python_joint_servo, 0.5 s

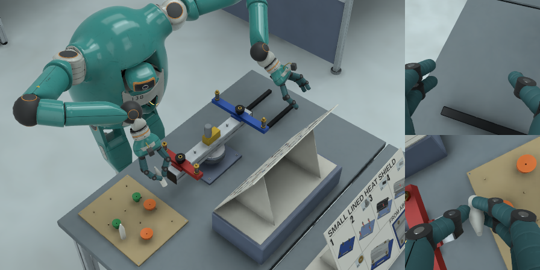R joints 109 79 -93 122 -106 64 1, 504 -226 153, 48 2 -88, -26 -95 -16, 4, tips 0 -10 145, 12 7 145, -12 14 147. L joints 67 92 -69 119 -143 59 -3, 541 429 99, 70 26 -67, 35 -94 -1, 90, tips 0 54 146, 12 -53 147, -12 -53 146. Torso joints 469. Base. Camera 1474 -882 1560, -52 45 -73, 68 74 -3
right.servo_j([1.899, 1.377, -1.624, 2.138, -1.845, 1.120, 0.014])
right.gripper.move(0.004)
right.move_thumb(0.000, -0.010, 0.145)
right.move_index(0.012, 0.007, 0.145)
right.move_middle(-0.012, 0.014, 0.147)
left.servo_j([1.174, 1.611, -1.207, 2.072, -2.489, 1.026, -0.059])
left.gripper.move(0.090)
left.move_thumb(0.000, 0.054, 0.146)
left.move_index(0.012, -0.053, 0.147)
left.move_middle(-0.012, -0.053, 0.146)
torso.move(0.469)
base.move(0.000, 0.000, 0.000)

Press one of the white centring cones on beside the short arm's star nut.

right.servo_j([2.019, 1.166, -1.509, 1.996, -1.564, 1.258, 0.125])
right.gripper.move(0.000)
right.move_thumb(0.000, 0.015, 0.130)
right.move_index(0.012, -0.009, 0.137)
right.move_middle(-0.012, -0.011, 0.135)
left.servo_j([1.173, 1.609, -1.208, 2.070, -2.489, 1.026, -0.060])
left.move_middle(-0.012, -0.053, 0.147)
